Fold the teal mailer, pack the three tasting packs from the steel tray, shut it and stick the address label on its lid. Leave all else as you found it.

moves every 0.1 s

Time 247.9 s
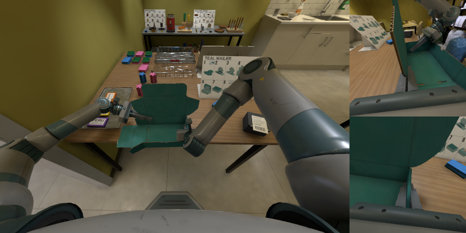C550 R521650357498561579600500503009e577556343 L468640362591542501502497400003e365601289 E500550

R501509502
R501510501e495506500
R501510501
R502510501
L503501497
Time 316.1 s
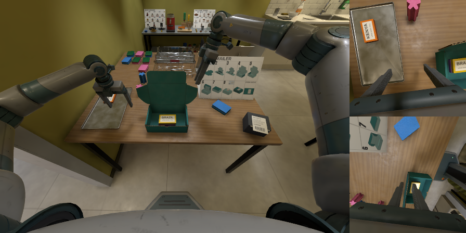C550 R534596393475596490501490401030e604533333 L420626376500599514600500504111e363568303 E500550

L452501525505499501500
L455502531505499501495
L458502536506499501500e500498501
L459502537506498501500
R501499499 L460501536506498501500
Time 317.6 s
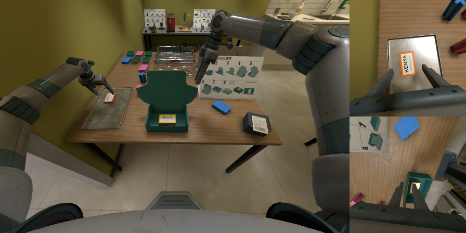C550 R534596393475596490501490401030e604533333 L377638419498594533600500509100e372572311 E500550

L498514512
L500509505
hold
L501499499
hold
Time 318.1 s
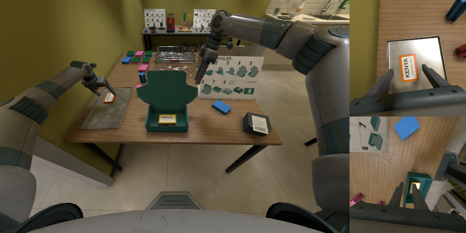C550 R534596393475596490501490401030e605533333 L376643422497594534600500509100e375574313 E500550

hold
L502506502
L503514504e513504510
L503519505
L503517505
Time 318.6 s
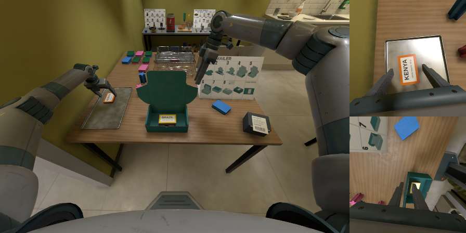C550 R534596393475596490501490401030e604533333 L376648424497594534600500509100e377576315 E500550

L502515504
L501513502
L501508500500501500500
L500504499
hold
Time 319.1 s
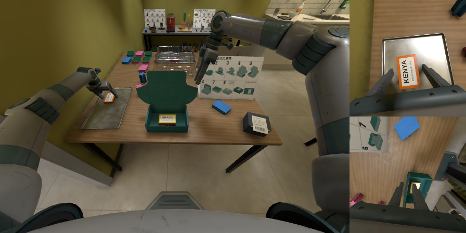C550 R534596393475596490501490401030e604533333 L376653425497594534600500508100e380578317 E500550

hold
hold
L501498498500500500495
hold
L501498498501500500495
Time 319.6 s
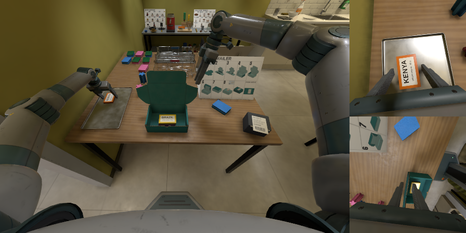C550 R534596393475596490501490401030e604533333 L377653425498594534600500508090e380578317 E500550

hold
L500498499500500500495
hold
L501498499500500500495
hold
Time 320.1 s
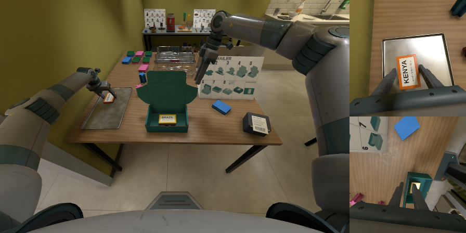C550 R534596393475596490501490401030e604533333 L376653425498594535600500508080e380578316 E500550

L501499498500500500495
hold
L501498499500500500495
hold
L501498499500500500495
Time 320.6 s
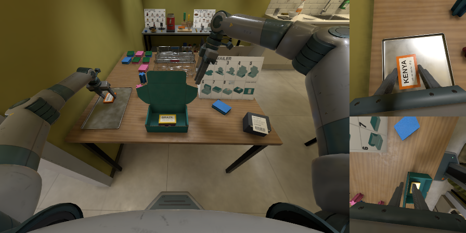C550 R534596393475596490501490401030e604533333 L376653425498594534600499508070e380578317 E500550

L501498498
L501498498500500500495
hold
L501498498500500501505
hold
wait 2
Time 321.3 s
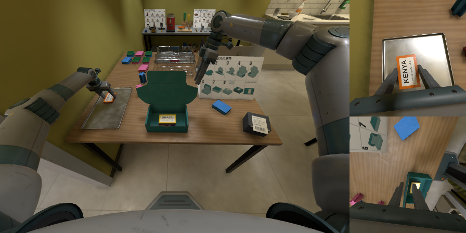C550 R534596393475596490501490401030e604533333 L376653425497594534600500508069e380578316 E500550

L500488499
L500477498
L502469495501502500500
L504467491500504499500
L505466486500508499500
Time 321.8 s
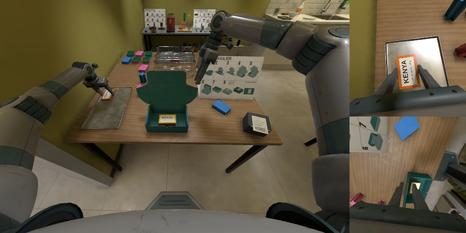C550 R534596393475596490501490401030e605533333 L377643423498594535600500505069e376575314 E500550

L505465482500510500500
L508467478500513500500
L511471475500515500500e479488483
L514477471500517499500
L517482468500518500500
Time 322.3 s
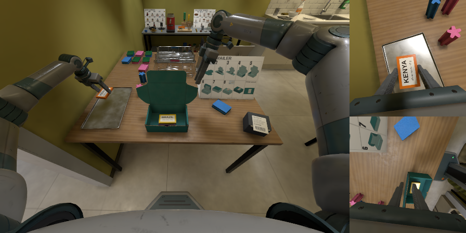C550 R534596393475596490501489401030e604533333 L381630413505594535599500484069e366569306 E500550

L519487464499519500500
L521489462499520500500
L522489461499520499500
L525488463499520499500
L529488466500520499500
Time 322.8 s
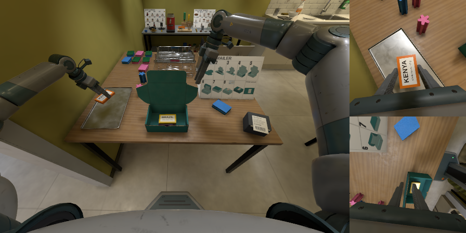C550 R534595393475596490501490401030e604533333 L390625398515594532590501456069e357568295 E500550

L533490468500520500500
L536493470499520500500
L538495471499520500500e498498497
L539497471499520500500
L539497470500520500500
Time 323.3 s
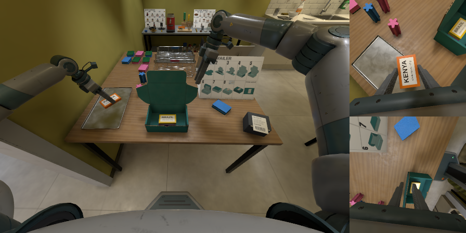C550 R534596393475596490501490401030e604533333 L406623385523594526573501431069e354567291 E500550

L541498470500520499500
L542498472500520499500
L545498475499520500500
L548498478499519500500
L550498482500518500500
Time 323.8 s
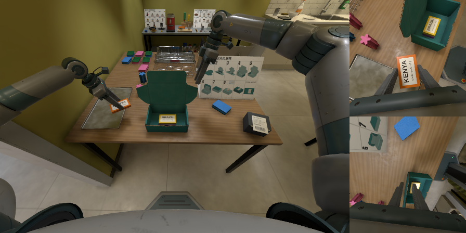C550 R534596393475596490501490401030e604533333 L425623374530594517549501413069e355568293 E500550

L552497485500517500500e517503523
L552498487500517500500
L551498488500517500500
L551499489500517500500
L552499490500516500500
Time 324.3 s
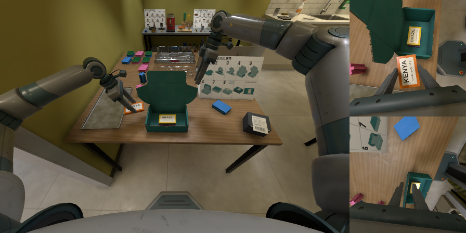C550 R534596393475596490501490401030e604533333 L447623369533594509525501403069e363570303 E500550

L553500491500515500500
L554501492500512500500
L556502495500510499500e535505531
L557503497500508499500
L557503498500507500500
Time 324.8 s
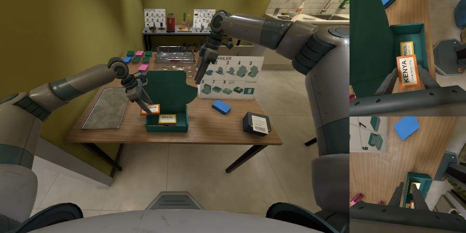C550 R534596393475596490501490401030e604533333 L471624367534594503508500400069e377573316 E500550

L556504498500506500500
L549508498501505500500
L541514499501504500500
L530522499
L521528499500501499500
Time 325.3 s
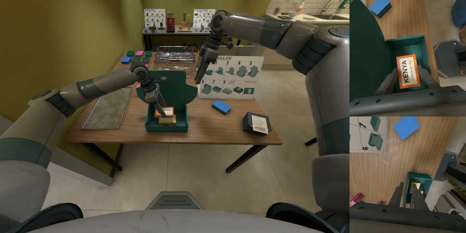C550 R534596393475596490501490401030e604533333 L490630367534594501502500400069e392577325 E500550

L513530499
L507530500
L504527500
L503523499
L502517498
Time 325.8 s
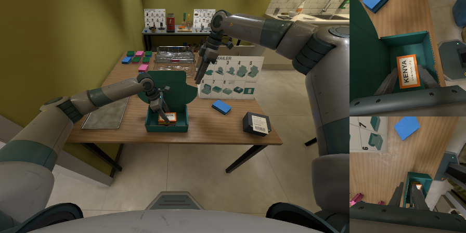C550 R534596393475596490501490401030e604533333 L493643367535594501501500400069e396584325 E500550

L501512499
Le502501501
L499505499
hold
hold
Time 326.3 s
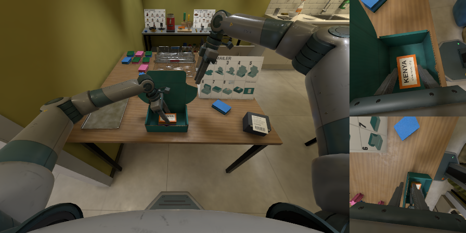C550 R534596393475596490501490401030e604533333 L493644368535594501501500400069e396584325 E500550

hold
L499503498501500501521
L499500498
L498492499
L496484499500500500500
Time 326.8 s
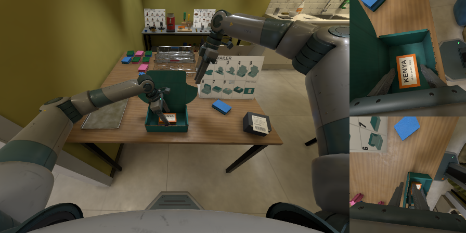C550 R534596393475596490501489401030e604533333 L492643367534594501501501400090e395584324 E500550

L494479498
L492476498500500499500
L490471499500500498500
L487468499499500497500
L482469500499499495500
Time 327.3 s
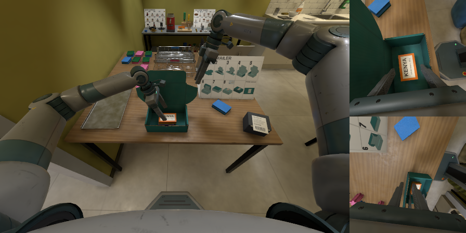C550 R534596393475596490501490401030e604533333 L488632367537593501501500400090e391579324 E500550

L476473501499499494460
L469479500499499492460
L464482500498499491460
L462484501498499490481
L462483503498499490500
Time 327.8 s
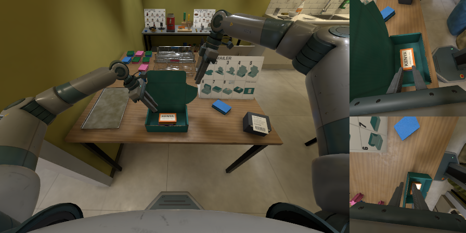C550 R534596393475596490501490401030e604533333 L474623368548587500503498400030e378577315 E500550

L462482504498499490500e472497476
L462482505498498490500
L461482506498498490500
L460483506499498489500
L459483507499499489500
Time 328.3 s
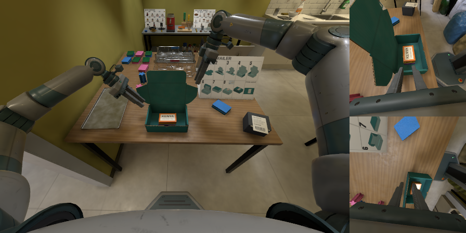C550 R534596393475596490501490401030e604533333 L457616371562579499505495400030e366577304 E500550

L460482509499499490500
L465483514498499490500
L470484518498498491500
L476486522498498492500
L481487523499499493500e508498510
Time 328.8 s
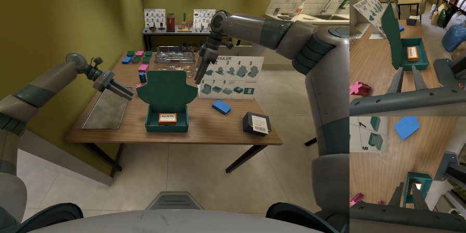C550 R534596393475596490501490401030e604533333 L442609378572569498506491401030e363577300 E500550

L488489523499499494500
L494491522500499496500
L499494521500499497500
L500496519
L501497513500500499500
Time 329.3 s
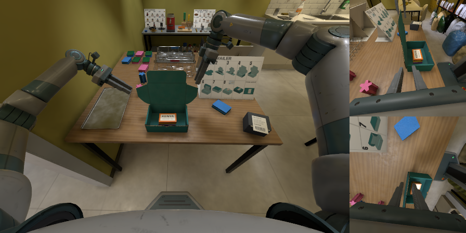C550 R534596393475596490501490401030e604533333 L439607388577564498506490401030e368576306 E500550

hold
hold
hold
hold
hold
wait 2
